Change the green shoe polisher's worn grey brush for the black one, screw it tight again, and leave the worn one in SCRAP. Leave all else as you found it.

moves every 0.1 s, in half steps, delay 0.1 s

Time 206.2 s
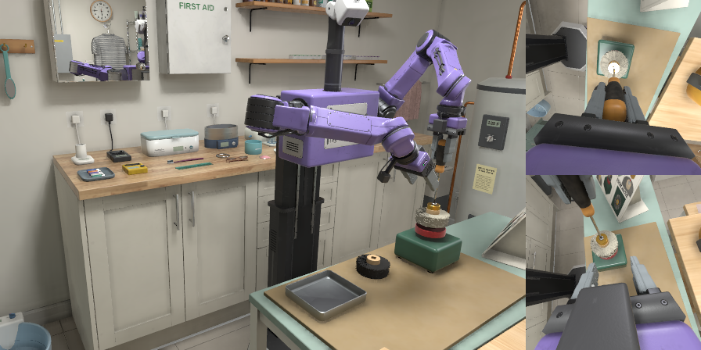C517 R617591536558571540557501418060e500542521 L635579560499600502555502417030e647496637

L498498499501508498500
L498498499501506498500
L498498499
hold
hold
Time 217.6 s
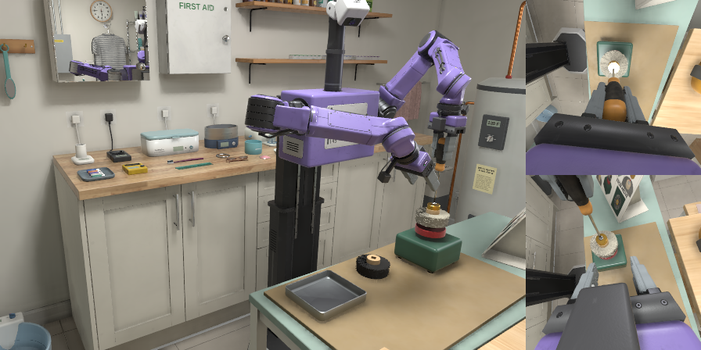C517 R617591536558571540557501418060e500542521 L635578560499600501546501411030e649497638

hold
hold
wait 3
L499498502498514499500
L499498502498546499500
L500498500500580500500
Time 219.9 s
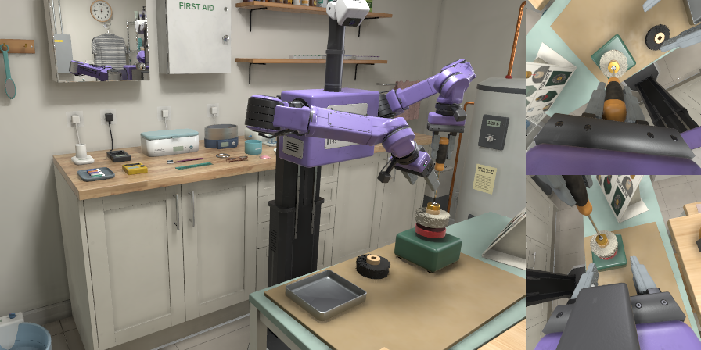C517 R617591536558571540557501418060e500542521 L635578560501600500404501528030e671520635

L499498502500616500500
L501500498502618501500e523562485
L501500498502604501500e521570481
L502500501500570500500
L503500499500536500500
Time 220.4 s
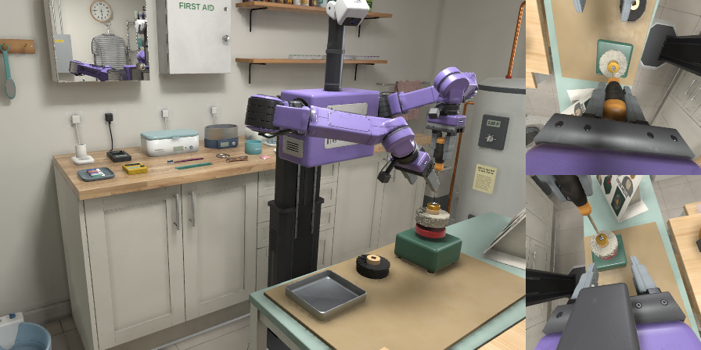C517 R617591536558571540557501418060e500542521 L635578560500600500451500587030e675530633

L500500500500514500500
hold
hold
hold
hold
hold
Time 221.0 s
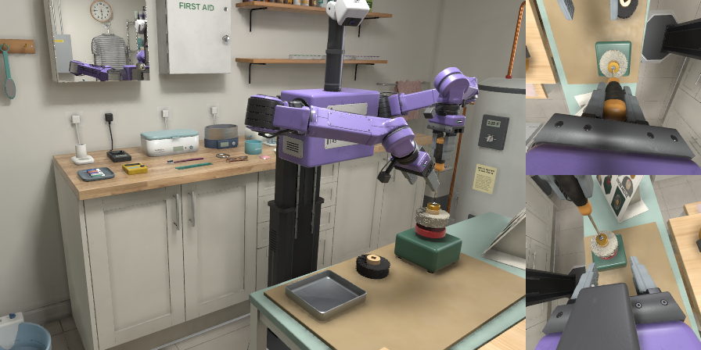C517 R617591536558571540557501418060e500542521 L635578560500600500460500592030e676534632

hold
L500498500e503508499
Le504514497
hold
hold
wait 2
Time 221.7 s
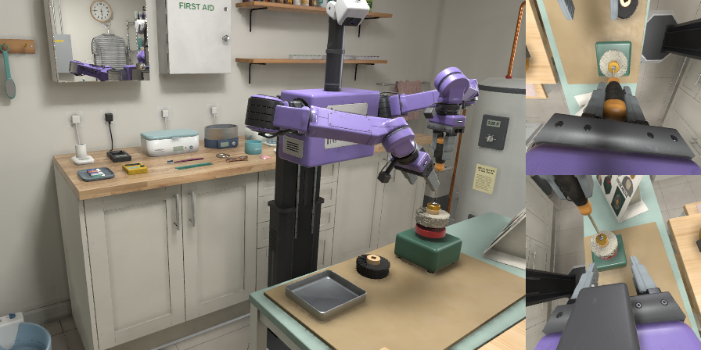C517 R617591536558571540557501418060e500542521 L635578559500600500460500592030e676536631

hold
L500500500500502500500
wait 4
L499502502
L499504502
L502506501
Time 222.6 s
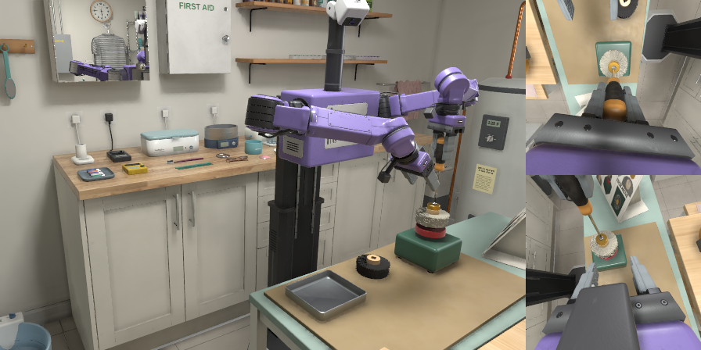C517 R617591536558571540557501418060e500542521 L635578559500600500460500592030e677536631

L502506501
L500506500
L500506500
hold
hold
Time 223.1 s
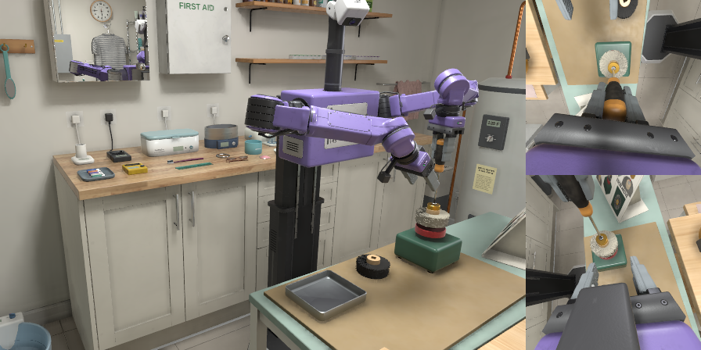C517 R617591536558571540557501418060e500542521 L635579560500600500460500592030e677537631

hold
L500504500
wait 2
L500506500
hold
L502508501
L502508501500492500500
L502508501500470500500
L502508501500450500500
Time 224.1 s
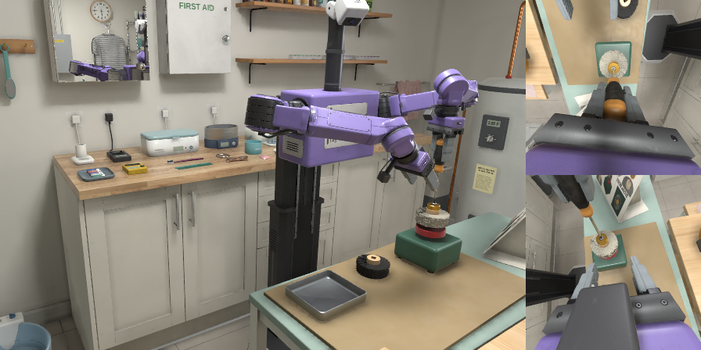C517 R617591536558571540557501418060e500542521 L635579560500600499460501592030e677537632

L503508499502436501500
L501508498503430499500
L501508498503426499500
L500508500501426498500
L501508503500426500500
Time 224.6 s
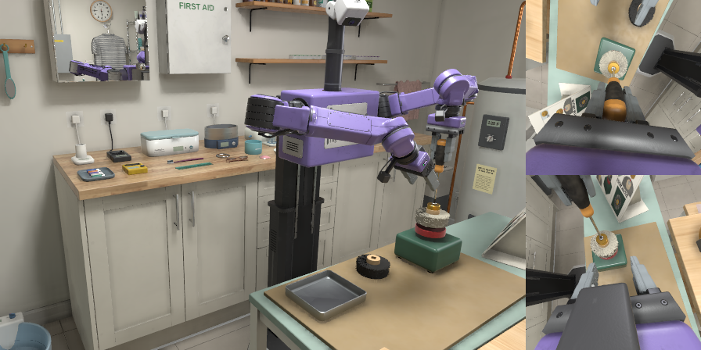C517 R617591536558571540557501418060e500542521 L635579560500600499428501569030e676532633

L501508503500426500500
L503508499502426501500
L501508498503426499500
L500510500503426499500
L501508498503424499500
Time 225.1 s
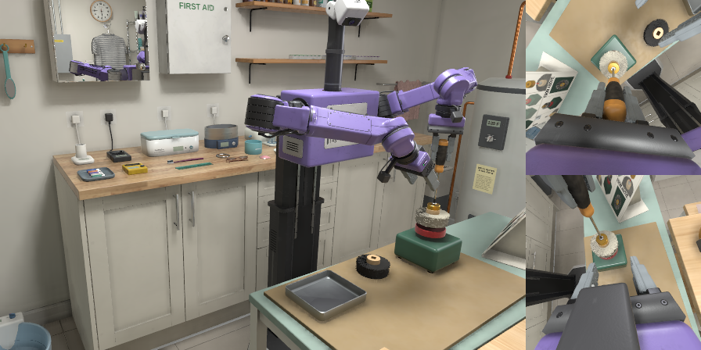C517 R617591536558571540557501418060e500542521 L635579560500600499403501526030e674526634

L501508503500424500500
L502508501502426501500
L502508501502426501500
L502510501502426501500
L498510499503426499500
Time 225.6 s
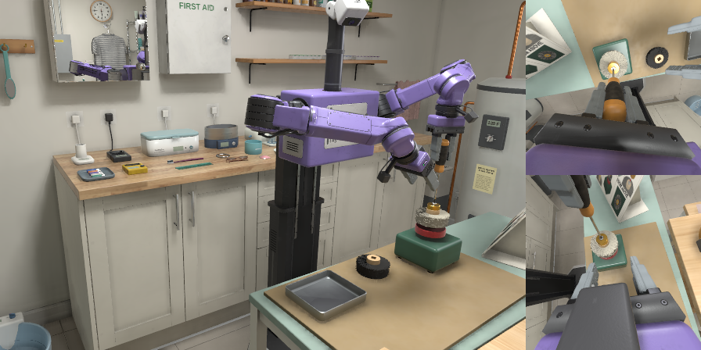C517 R617591536558571540557501418060e500542521 L635579560501600499403500476030e671519635

L498508499503426499500
L502508501502426501500
L502508501502426501500
L502508501502424501500
L502510501502426501500
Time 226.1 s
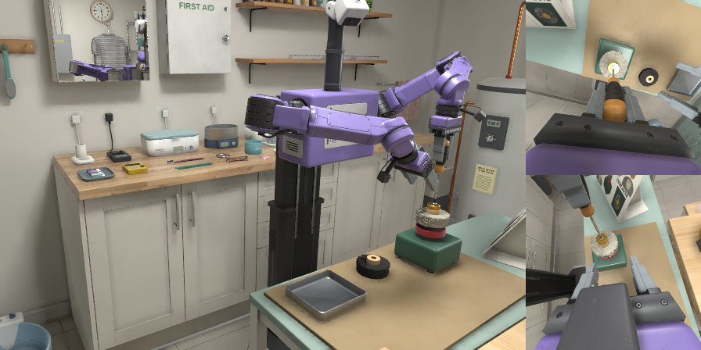C517 R617591536558571540557501418060e500542521 L635579560501600500426501432030e667513636

L502510501502426501500
L502508501502426501500
L502508501502424501500
L498508499503424499500
L497510501501426498500
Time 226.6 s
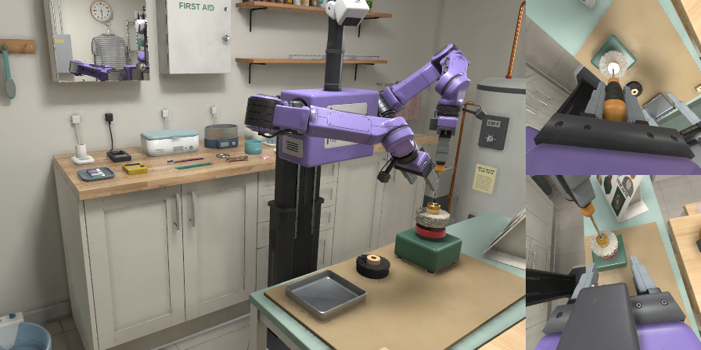C517 R617591536558571540557501418060e500542521 L635579560500600500463500407030e662508637

L497508501501426498500
L499508502500426500500
L500508500502426501500
L504510502501426503500
L501504498502434501500
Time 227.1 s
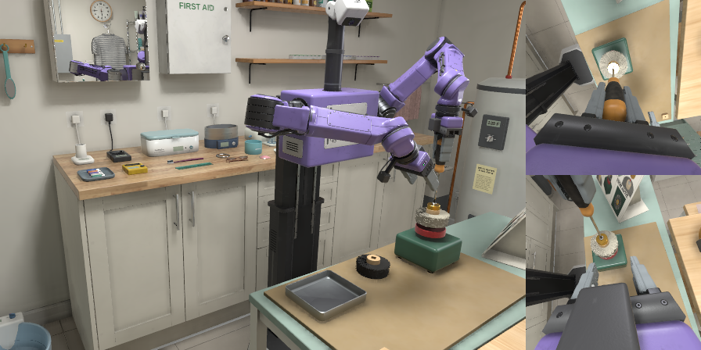C517 R617591536558571540557501418060e500542521 L635579561501600500518500402030e656502638

L503500499502458501500
L501498503500484500500
L502498501500502500500
L502496501500508500500
L500494500
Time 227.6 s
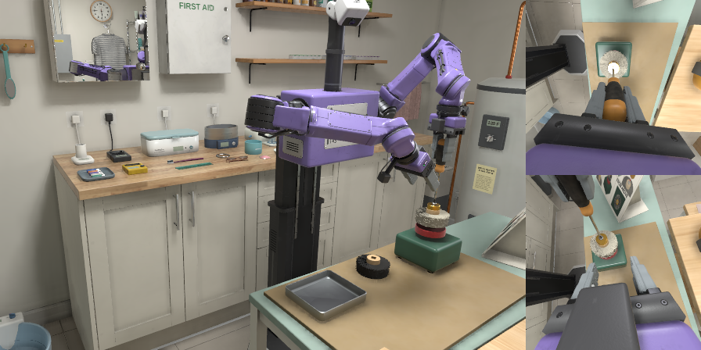C517 R617591536558571540557501418060e500542521 L635579560500600501542501409030e652499638

L500494500
L500494500
L500494500
hold
hold
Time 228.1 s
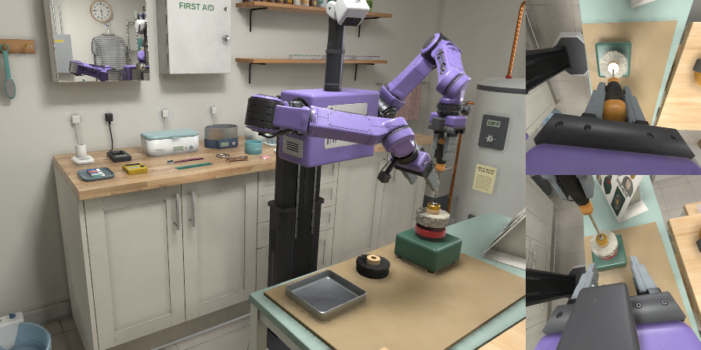C517 R617591536558571540557501418060e500542521 L635578560500600501540501408030e652499638

hold
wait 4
L498498504498502499500
L498498504498524499500
L500498500500554500500
L500500500500580500500
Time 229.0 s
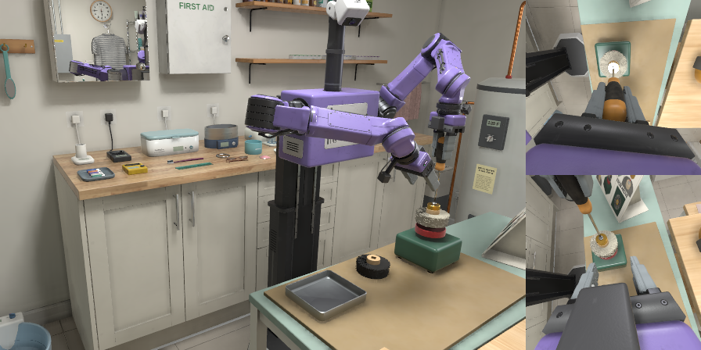C517 R617591536558571540557501418060e500542521 L635578561500600500537500407030e653499639

L501500498500592500500
L501500498500598500500
L500500500500598500500
L500500500500598500500e540540496
L500500500500598500500
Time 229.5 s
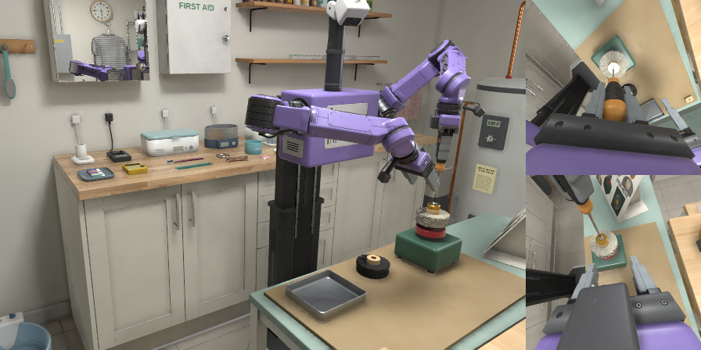C517 R617591536558571540557501418060e500542521 L635578560501600500472501404030e659504638

L500500500500600500500
L500500500500600500500
L500500500500600500500
L499500502500598500500
L501500503499574502500
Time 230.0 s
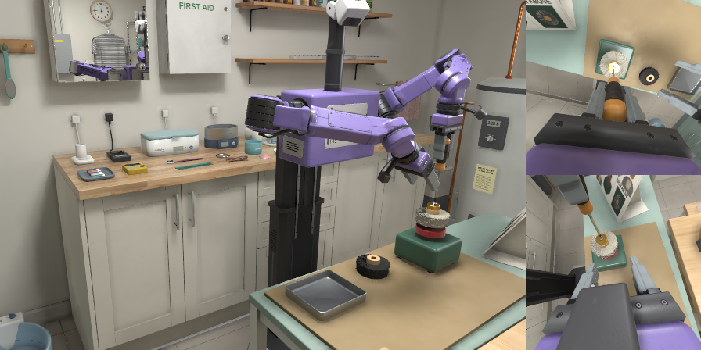C517 R617591536558571540557501418060e500542521 L635578560501600500418501443030e666512637

L501500503499544502500
L500498500500520500500
hold
hold
hold
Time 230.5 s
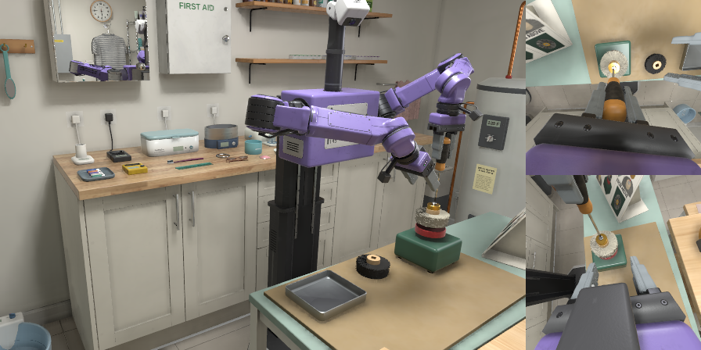C517 R617591536558571540557501418060e500542521 L636578560501600500406501467030e668515637

hold
hold
hold
L500500500
hold
hold
L498500499
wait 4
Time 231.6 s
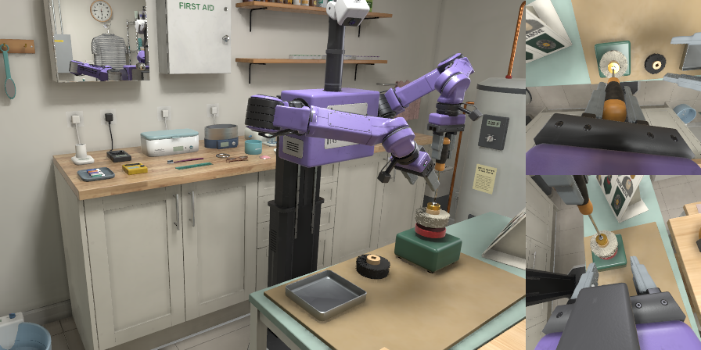C517 R617591536558571540557501418060e500542521 L635578560501600500406501467030e668515636

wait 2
L500502500
L499504502
L499506502
L499506502
L500506500
L500506500
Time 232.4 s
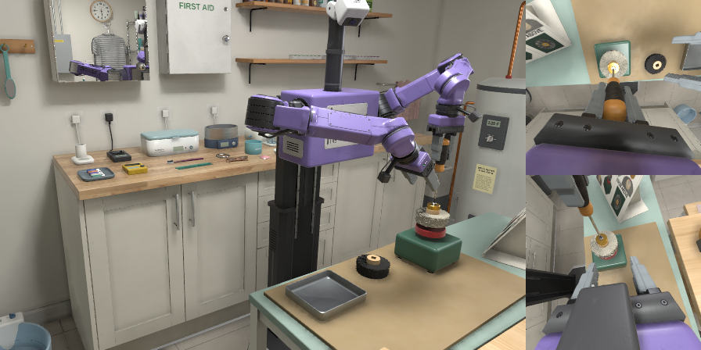C517 R617591536558571540557501418060e500542521 L635579560501600500406501467030e668515636

L502508501
hold
L502506501
hold
L500504500
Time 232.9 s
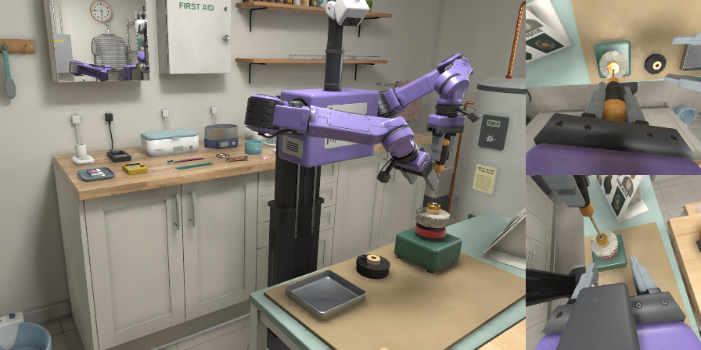C517 R617591536558571540557501418060e500542521 L635579560501600499406500467030e668516636

hold
L500506500
hold
hold
L502508501500492500500
L502506501500472500500
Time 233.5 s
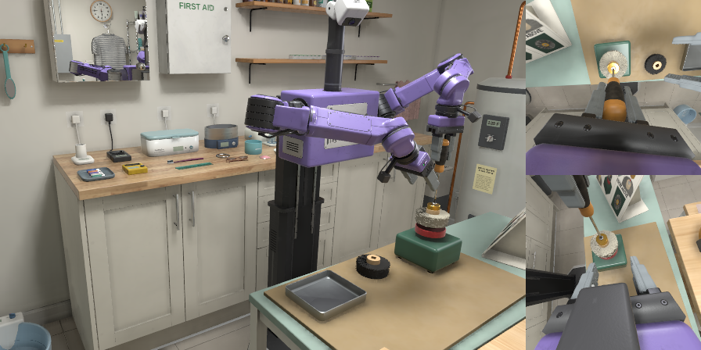C517 R617591536558571540557501418060e500542521 L635579560501600500406501467030e668516636

L502508501500450500500
L502508501500434500500
L503508499502428501500
L503508499502424501500
L503508499502424501500
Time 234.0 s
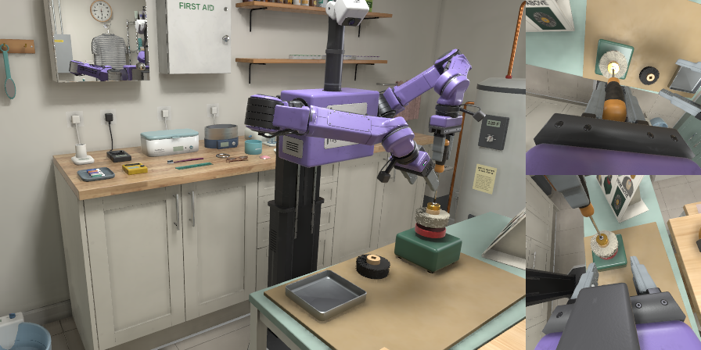C517 R617591536558571540557501418060e500542521 L635579560500600499423500436030e666512637

L498508499501424498500
L498508499501424498500
L498508499501424498500
L503508499502424501500
L501508498502424501500
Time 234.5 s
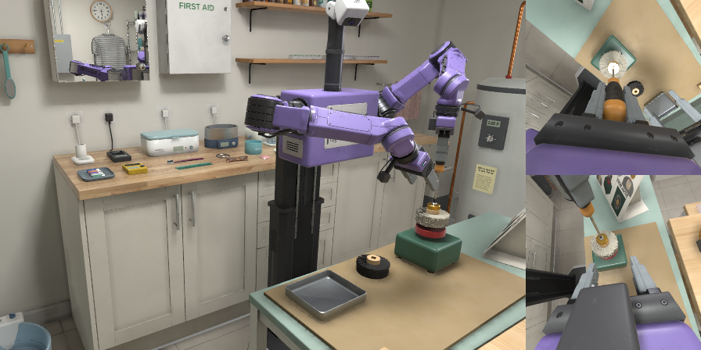C517 R617591536558571540557501418060e500542521 L635579561501600500460500408030e660506637

L500508500500424500500
L500508500500424500500
L500508500500424500500
L500510500500424500500
L500504500500434500500
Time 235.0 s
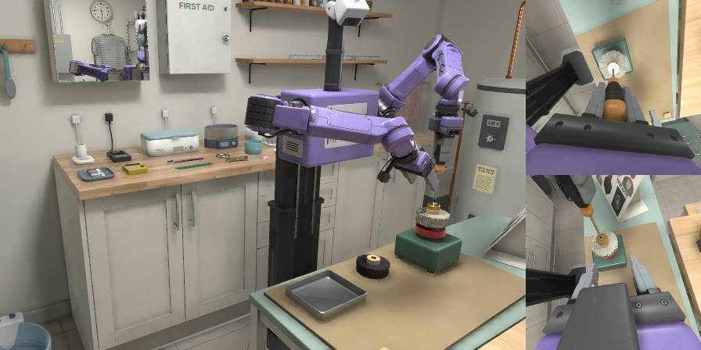C517 R617591536558571540557501418060e500542521 L635579561501600500515500401030e654500638

L502498501
L501498498502482501500
L501498498502500501500
L500496500500508500500
hold
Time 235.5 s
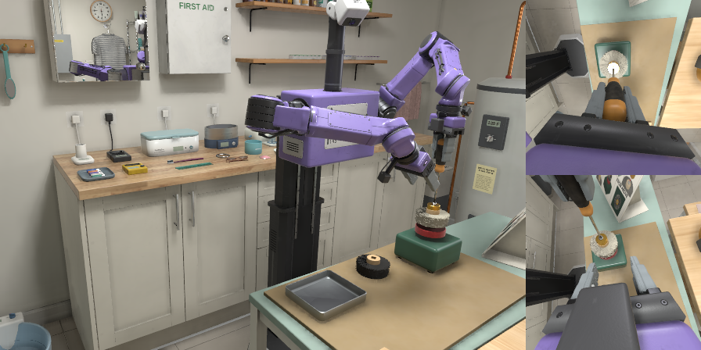C517 R617591536558571540557501418060e500542521 L635579560500600501535501406030e650498638

L499494502
L499494502
L500494500
hold
L500496500
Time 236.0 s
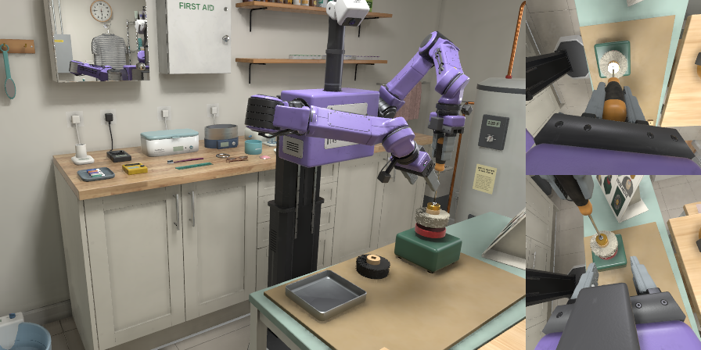C517 R617591536558571540557501418060e500542521 L635578560501600501533500406030e650498638

hold
hold
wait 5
L500500500500502500500
L500500500500524500500
L500500500500554500500
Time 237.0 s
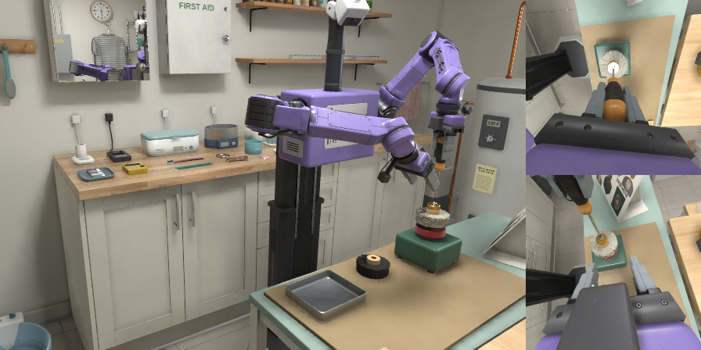C517 R617591536558571540557501418060e500542521 L635578560501600501533500406030e650498639

L500500500500580500500
L500500500500592500500
L500498500500596500500
L500498500500598500500
L499498502500600500500
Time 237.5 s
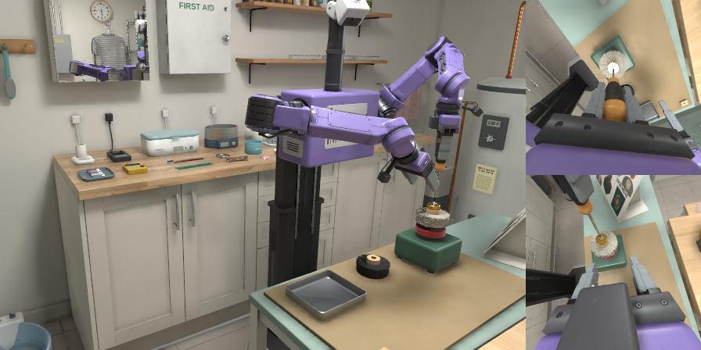C517 R617591536558571540557501418060e500542521 L635578560501600500485500401030e656502638

L497498501500600500500e542540497
L500500500500600500500
L500500500500598500500
L502500501500598500500
L499500502500596500500
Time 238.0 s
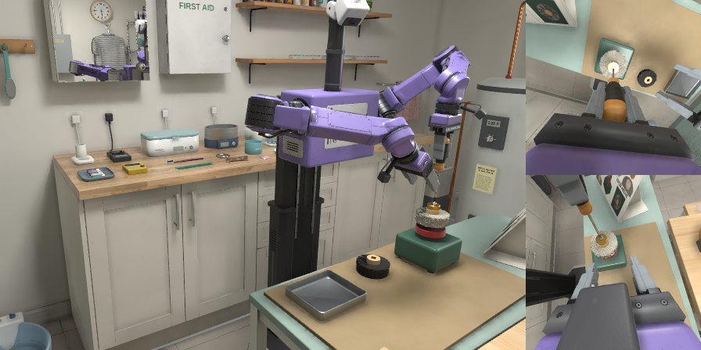C517 R617591536558571540557501418060e500542521 L635577560501600500422501438030e664509637

L499500502500574500500
L502500501499546502500
hold
hold
L500498500500502500500
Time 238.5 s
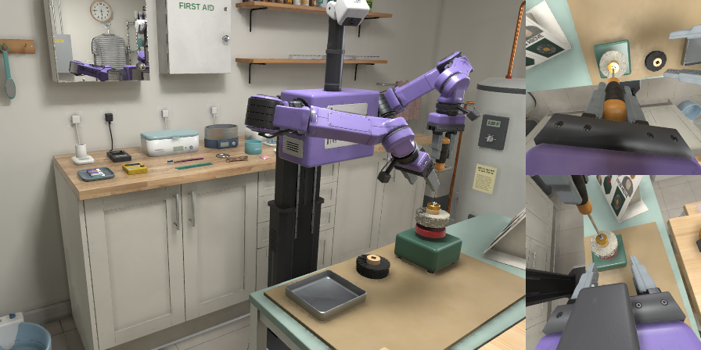C517 R617591536558571540557501418060e500542521 L635578560500600499404500473030e668514637

hold
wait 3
L500500500
L500502500
L500504500
L500506500
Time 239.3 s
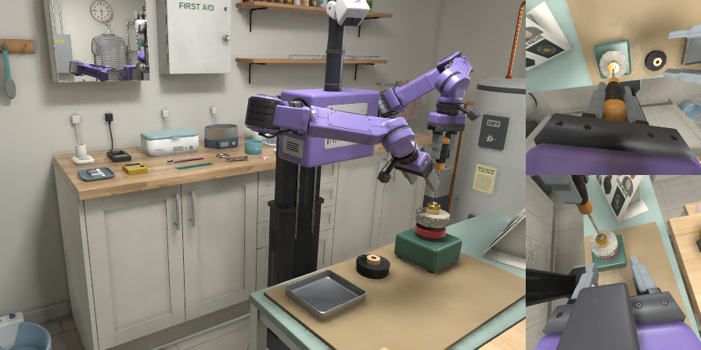C517 R617591536558571540557501418060e500542521 L635578560500600499404500474030e668514637

L500506500
L500506500
L499506502
L499508502
hold
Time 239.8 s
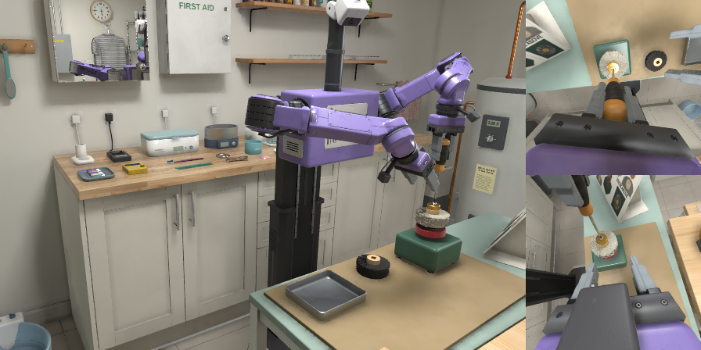C517 R617591536558571540557501418060e500542521 L635579560500600499404500474030e668515637

hold
L502504501
hold
L502506501
hold
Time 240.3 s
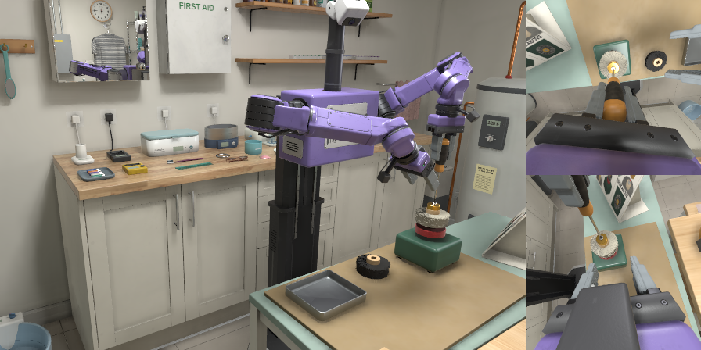C517 R617591536558571540557501418060e500542521 L635579560500600499404500473030e668514637

hold
L500508500
L499508497503492499500
L499508497503472499500
L503508499502450501500
